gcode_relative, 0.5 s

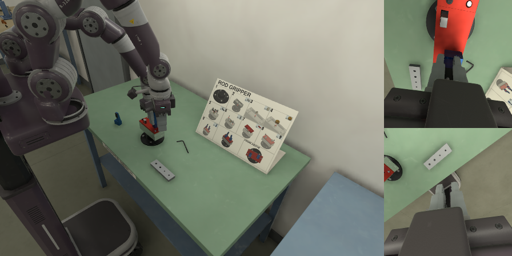R 310 -337 1086, 0 0 -100, -44 -90 0, 13. L 421 -114 929, 2 -7 -100, 100 -2 2, 15. Base. Camera -69 -892 1602, 54 57 -62, 74 -67 3

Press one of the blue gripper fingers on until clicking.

T1 G91 G1 X-0.9 Y0.2 Z0.3 A0.0 B-0.1 C0.0 S13.4
T2 G91 G1 X-0.1 Y0.6 Z-5.4 A0.1 B0.0 C0.1 S0.5
